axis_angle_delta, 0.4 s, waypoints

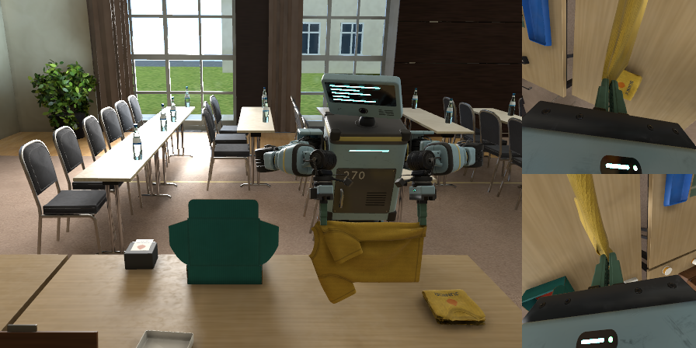R 607 -255 352, 34 0 -94, 94 3 34, 4. L 591 83 348, 32 1 -95, -95 -3 -32, 4. Base. Camera 2015 -467 941, -96 0 -29, 0 100 1

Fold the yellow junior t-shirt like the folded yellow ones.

right position: 0.0 0.0 0.0; rotation: 0.36 -0.26 -0.89 1.1; gripper: 0.0
left position: 0.8 -0.1 0.1; rotation: 0.32 -0.56 -0.76 1.6; gripper: 0.0
